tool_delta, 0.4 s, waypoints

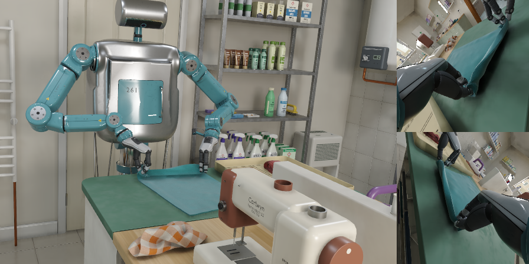R -179 518 1586, 14 99 -6, 91 -15 -38, 1, tips 14 33 126, 19 49 125, 4 50 125. L 58 521 1668, -3 99 -15, 15 15 98, 2, tips 19 -31 126, 21 -50 126, 3 -47 126. Base. Camera 1417, 2 21 98, 100 -7 0

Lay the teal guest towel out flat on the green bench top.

R504494501500500500499t502521493i501487495m501496498 L505506501500500500498t498478493i498512495m501505497 B500500500
